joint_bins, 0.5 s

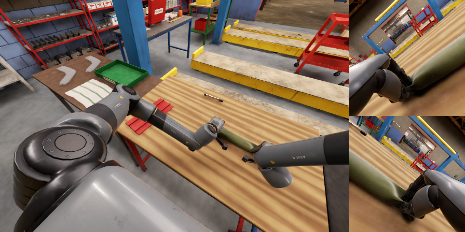R joints 105 34 -142 107 -163 57 -29, 567 -175 22, 33 -2 -94, 94 -8 33, 0, tips 16 36 124, 24 53 125, 6 52 126, -13 48 121. L joints 57 46 -96 101 -7 -60 109, 588 49 22, 33 -2 -94, -94 8 -34, 0, tips 16 -35 124, 24 -52 125, 6 -51 125, -13 -42 57. Torso joints 751. Base. Camera 114 42 622, 56 34 -76, 52 -85 0

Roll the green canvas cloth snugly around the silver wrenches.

136 146 136 124 153 97 92 0 129 131 126 128 126 127 128 127 128 128 128 128 141 133 132 135 167 134 108 0 129 125 126 128 130 127 128 130 127 128 128 127 129 128 128 128
